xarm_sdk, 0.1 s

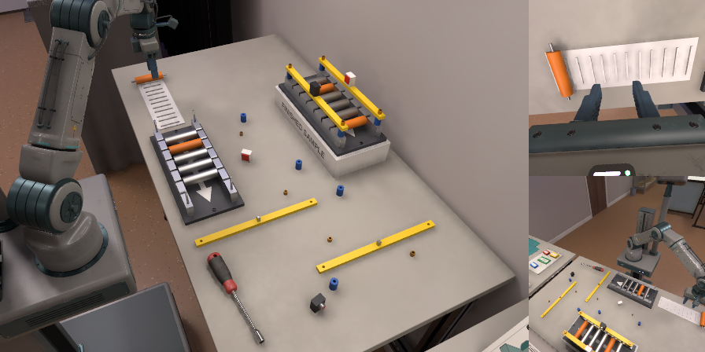R 395 514 113, 0 0 -100, 0 -100 0, 42. Base. Camera 234 -697 843, 29 63 -72, 91 -41 1
arm.set_servo_cartesian([395.2, 513.8, 113.4, 179.7, 0.3, 0.0])
arm.set_gripper_position(323)
base.move(0.0, 0.0, 0.0)

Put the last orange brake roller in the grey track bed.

arm.set_servo_cartesian([394.7, 577.1, 104.0, 180.1, 0.1, 0.1])
